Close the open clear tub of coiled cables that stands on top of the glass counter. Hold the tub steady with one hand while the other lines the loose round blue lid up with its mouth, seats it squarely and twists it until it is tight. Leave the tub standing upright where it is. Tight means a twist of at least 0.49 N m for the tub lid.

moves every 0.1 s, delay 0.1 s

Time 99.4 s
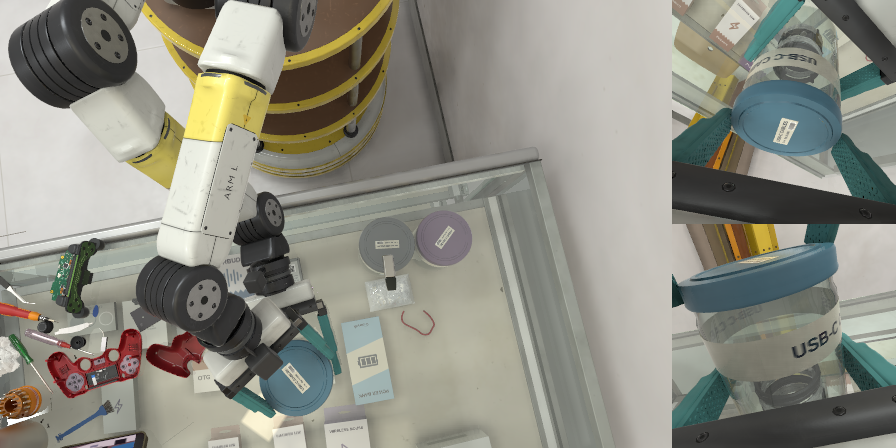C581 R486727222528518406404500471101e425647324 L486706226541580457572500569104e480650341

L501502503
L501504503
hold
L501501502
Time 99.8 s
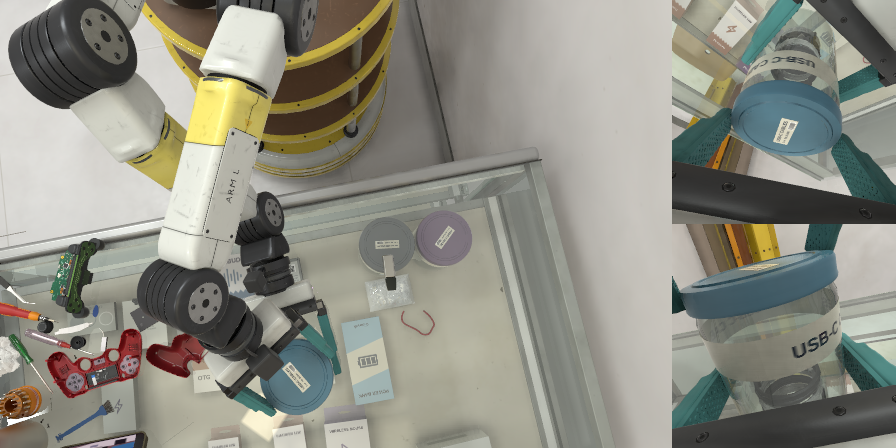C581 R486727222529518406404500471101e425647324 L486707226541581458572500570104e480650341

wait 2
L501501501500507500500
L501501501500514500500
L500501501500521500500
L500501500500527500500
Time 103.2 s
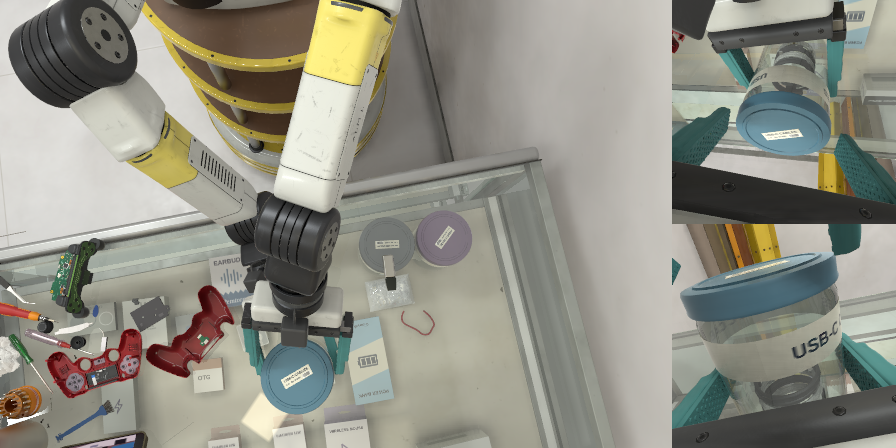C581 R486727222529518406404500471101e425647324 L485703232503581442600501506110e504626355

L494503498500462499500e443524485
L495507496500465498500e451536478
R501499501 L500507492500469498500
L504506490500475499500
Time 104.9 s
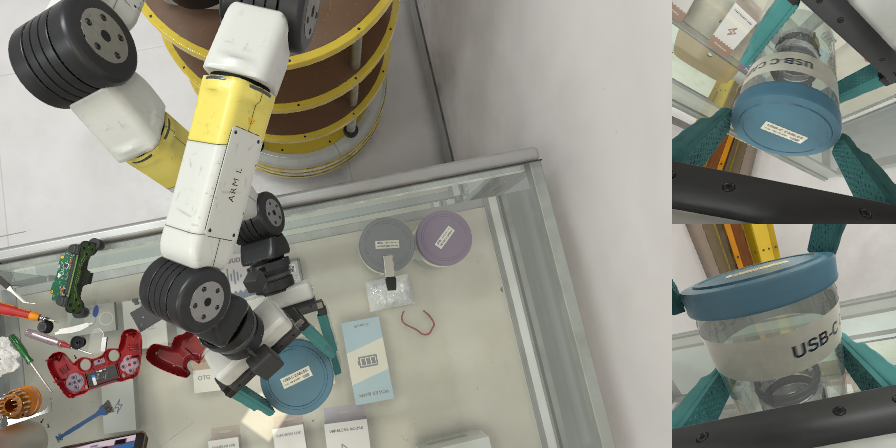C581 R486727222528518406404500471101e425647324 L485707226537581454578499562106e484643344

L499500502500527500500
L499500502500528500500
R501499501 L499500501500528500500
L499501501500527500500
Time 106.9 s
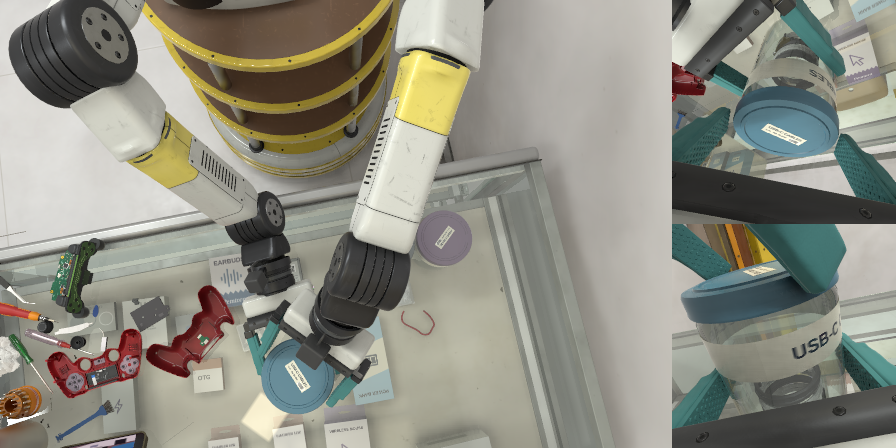C581 R486727222529518406404500471101e425647324 L486706229470581449586500449110e527634350

L499493510500465499500
L495496504500462500500
L493499501500461500500e438499498
R500499501 L493499500500461499500
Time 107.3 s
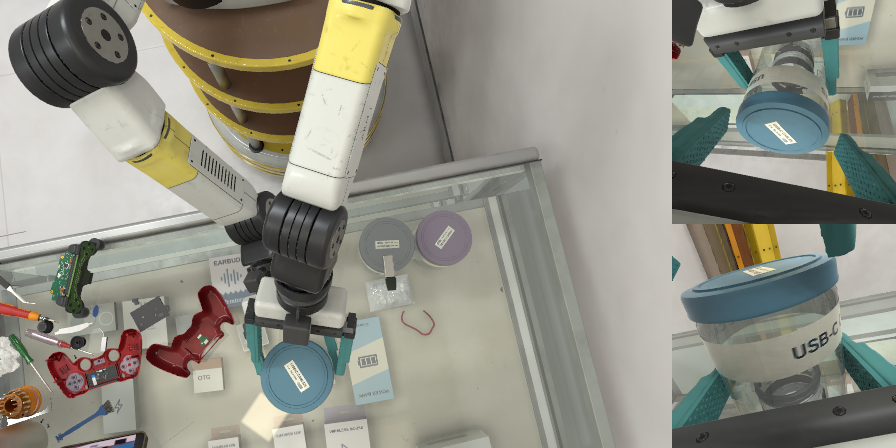C581 R486727222529518406404500471101e425647324 L485703232500581441600500501110e503625355

L495503498500463499500
L496506495500466499500
R501499501 L501507492500471499500
L505506491500476499500
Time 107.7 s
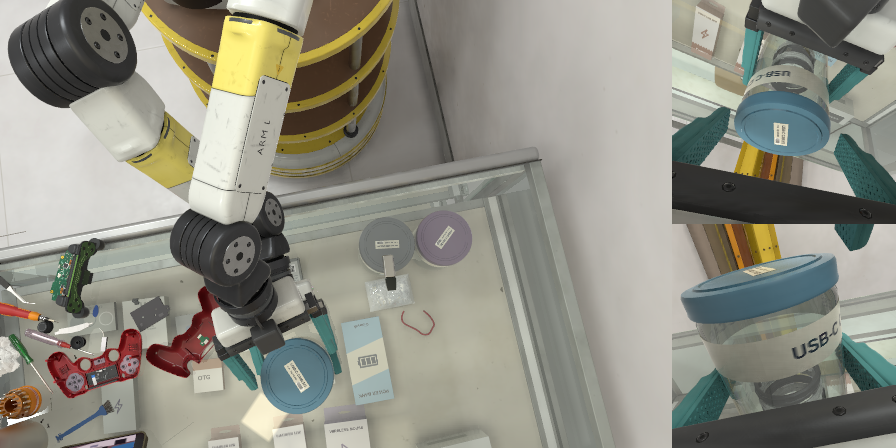C581 R486727222529518406404500471101e425647324 L483705230530581450586500552110e484637348

L507504491500482499500
L506503493500487499470
L505501497
L503501501499498500500
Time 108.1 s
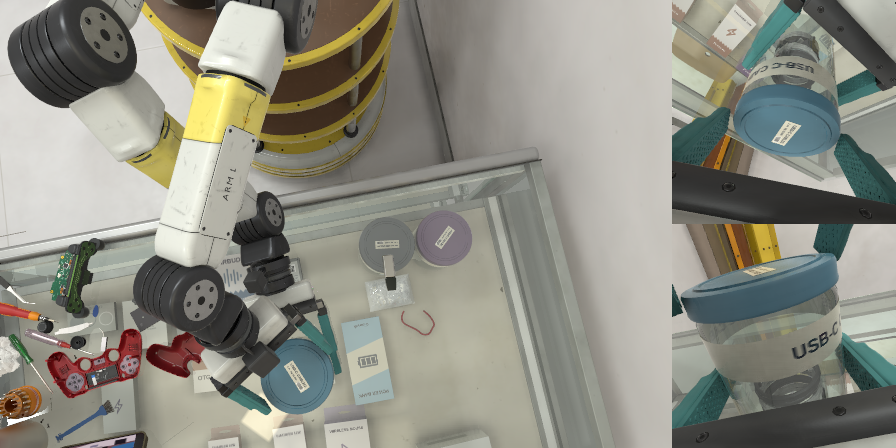C581 R486727222528518406404500471101e425647325 L485707226543581460570499572110e479653339

hold
L500499502
R501499502
hold
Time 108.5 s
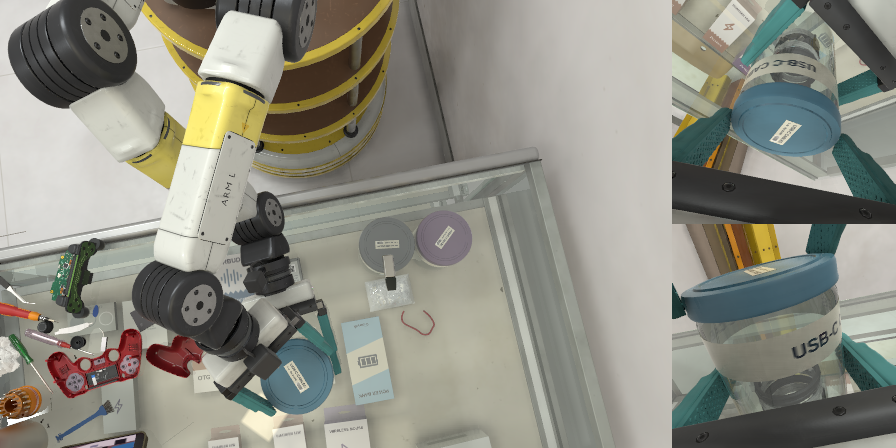C581 R486727222528518406404500471101e425647324 L485707226543581459569499572106e479653340

hold
L500499501500507500500
L500500501500514500500
L501500502500521501500
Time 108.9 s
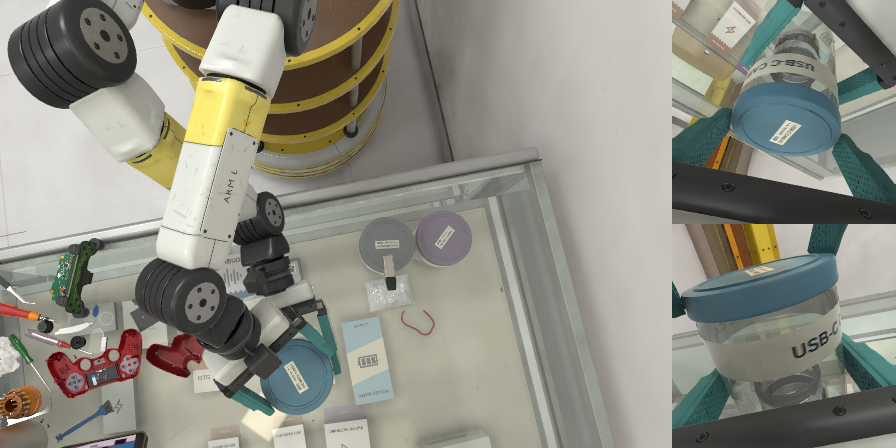C581 R486727222528518406404500471101e425647324 L485707226539581455576499565106e481646342

L500500502500526500500
L500500502500528500500
R501499501 L500500501500528500500
L500500501500528500500
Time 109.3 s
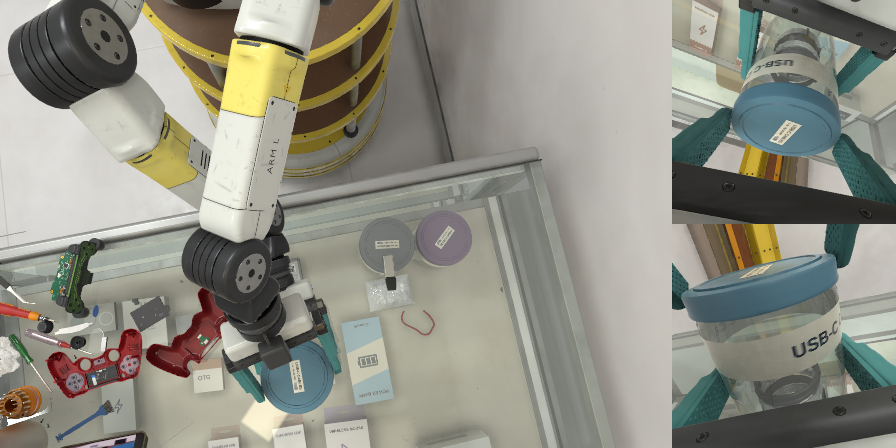C581 R486727222529517406404500471101e425647324 L485707226517580443596500529106e493633349

L499500501500528500500
L499501502501528500500
L499501502501528500500
L499501502500528500500
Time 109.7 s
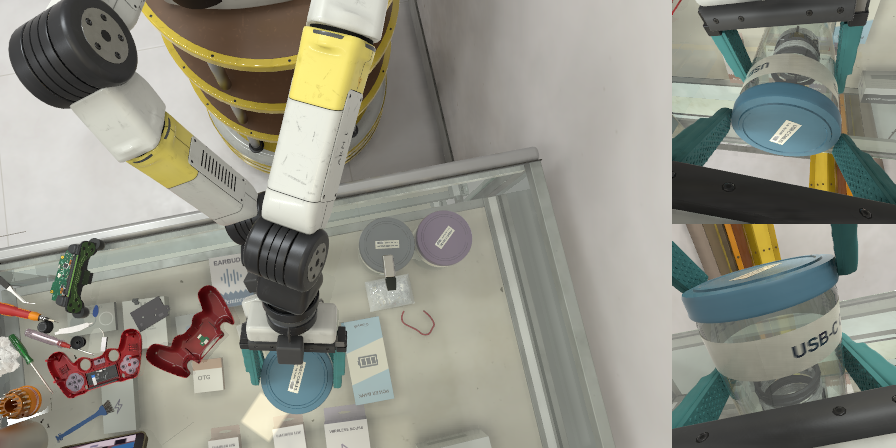C581 R486727222528518406404500471101e425647324 L484707226492580441599499486106e512631350

L499500502500528500500
L499501502500526500500
L499501502500523500500
R500499501 L499500502500519500500
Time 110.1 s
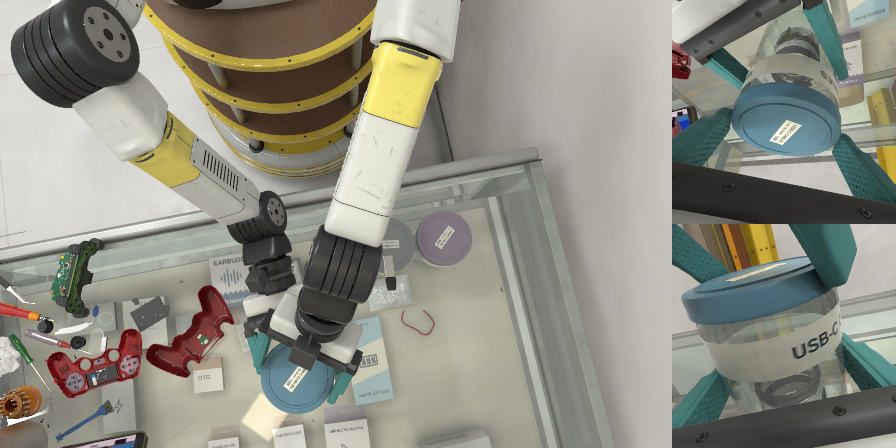C581 R486727222527518405404500473101e426647324 L484707226472580448587500452106e526639346

L499500502500514500500
L499500502500509500500
hold
L500500502
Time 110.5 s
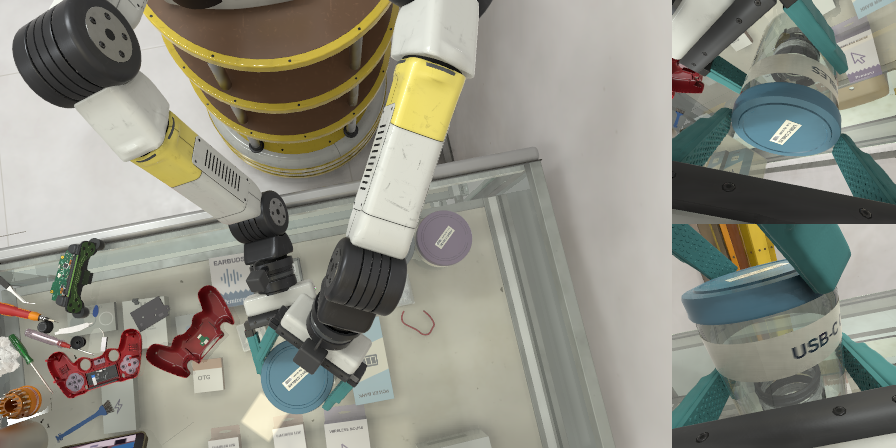C581 R486727222526518405404500473101e426647324 L484707226466580451582500442106e529642345

hold
hold
R501499501
R501499501499497500514 L500500502500503500514
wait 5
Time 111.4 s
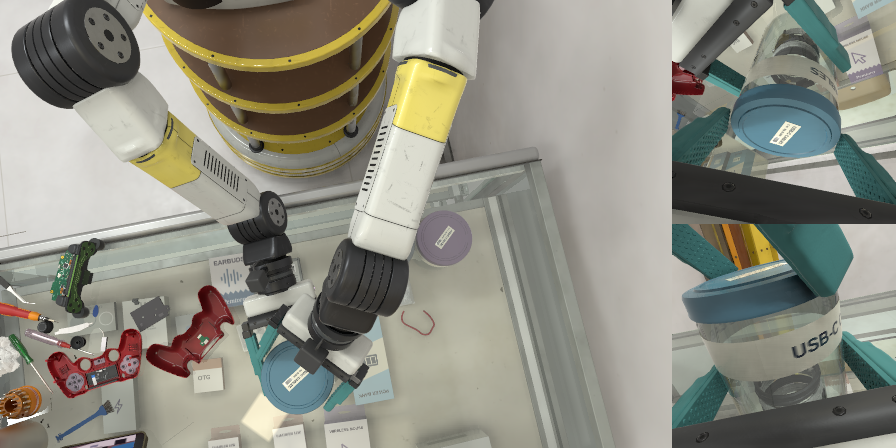C581 R486728222528518406404500472110e425647324 L484708226465580452581499441110e529643345

R499498505 L501496504
R497497512 L504491508
R495495519 L508485514
R493494526 L512479521
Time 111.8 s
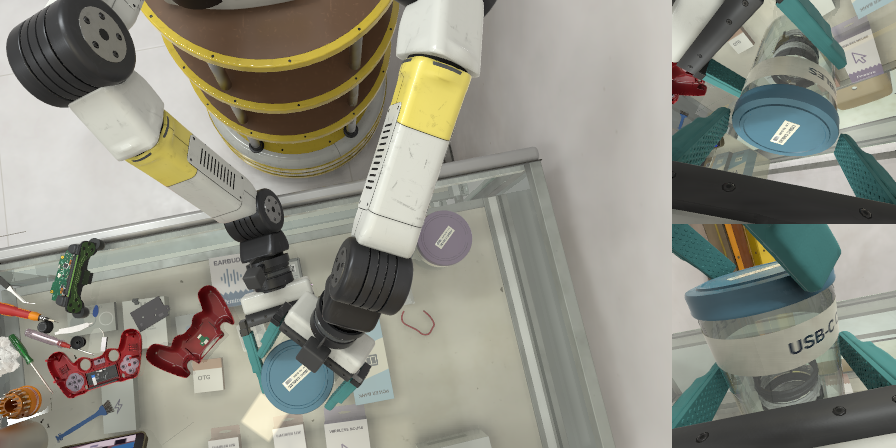C581 R485727225528518406404500471110e424645326 L485705228465580452580500440110e531639348

R491491532 L515476528
R490489536e495482512 L515473534e518477527
R489488537e496481514 L514473537
R490486535 L514475538
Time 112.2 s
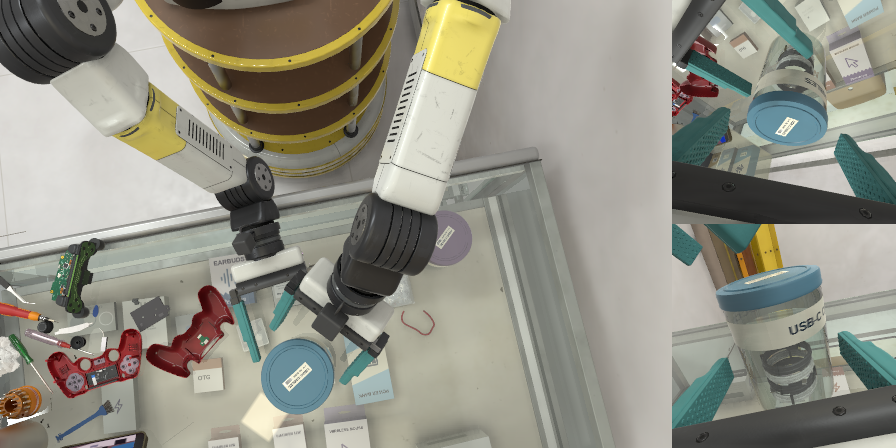C581 R481723240529518406404500471110e421636332 L492695241465580452580499440110e539627361

R491487530 L511480534
R493490524 L508486527
R495493515 L505491517
hold
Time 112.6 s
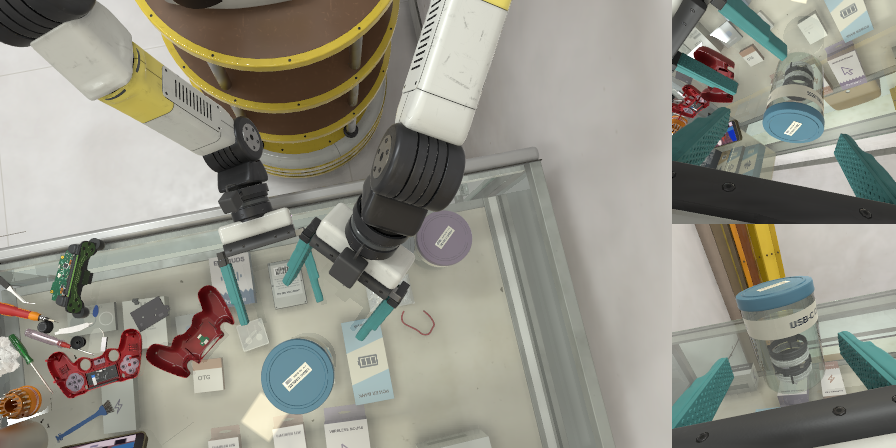C581 R477718252529518406404500471110e418630337 L496687254465580452580499440110e542620372

hold
hold
hold
hold
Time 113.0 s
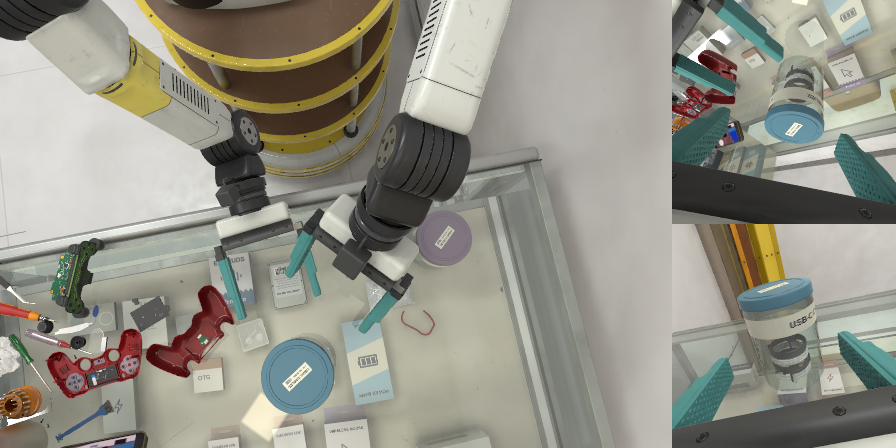C581 R477718252529518406404500471110e418630337 L496687254465580452580500440110e542620372

hold
L498499501
L498499500
hold
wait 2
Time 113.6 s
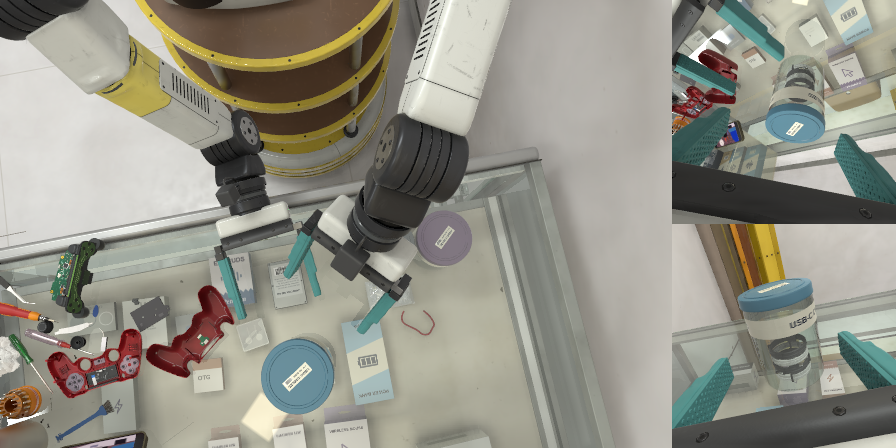C581 R477718252529518406404500471110e418630337 L496687254465580452580500440110e542620372

hold
hold
hold
hold
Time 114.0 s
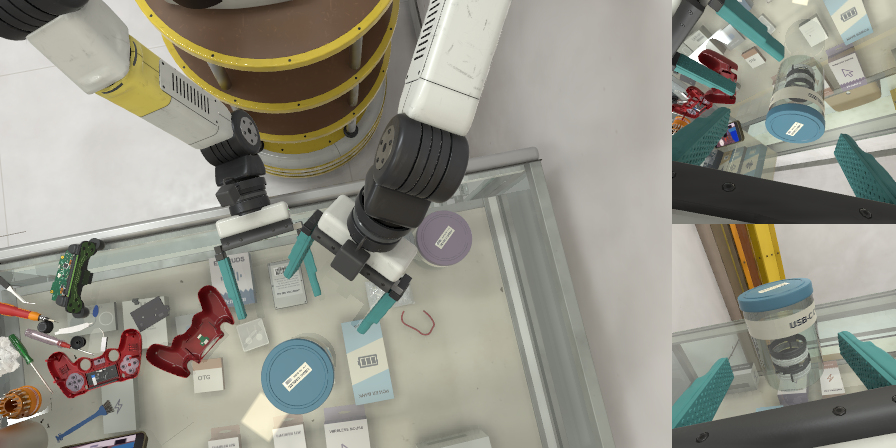C581 R477718252529518406404500471110e418630337 L496687254465580452580500440110e542620372

hold
hold
hold
hold
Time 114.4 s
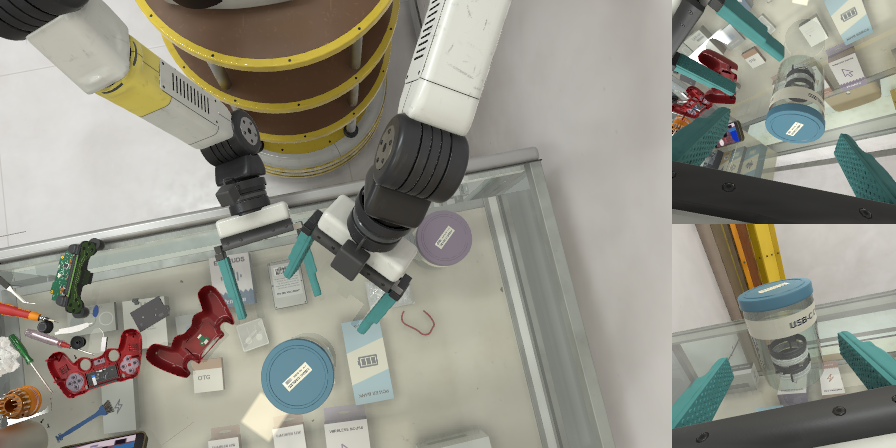C581 R477718252529518406404500471110e418630337 L496687254465580452580500440110e542620372

done
